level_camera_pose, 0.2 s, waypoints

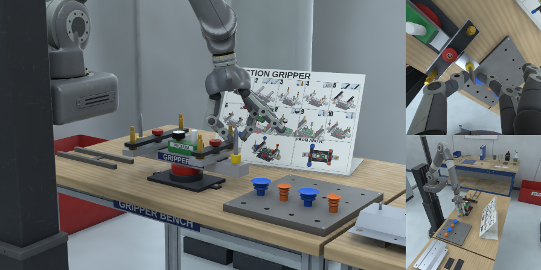R 82 398 1657, 16 99 0, 99 -16 5, 15, tips 0 -21 176, 30 110 168, 0 18 178, -30 111 168. Base. Camera 555, 0 24 97, 100 1 0
R520600664516599500599484505015t500500500i500500500m500500500r500500500 B500500500

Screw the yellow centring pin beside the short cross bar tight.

R520599664511599511571484569015t500500501i500513490r500506495
